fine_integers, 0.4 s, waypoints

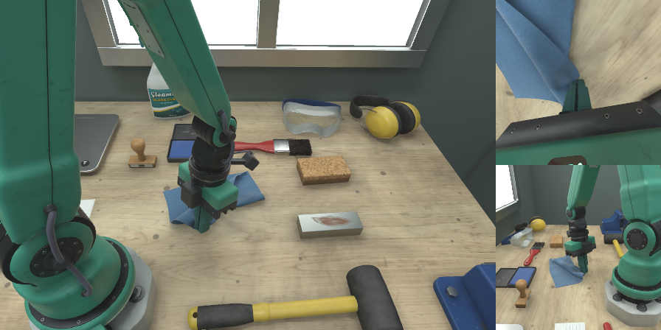R 209 -5 15, -21 1 -98, -5 -100 1, 2. Camera 13 -289 514, 53 47 -70, 68 -74 3
20890,-533,1504,-31226,775,3349,208

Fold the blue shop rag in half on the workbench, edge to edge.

21103,249,3774,-31328,656,3225,444
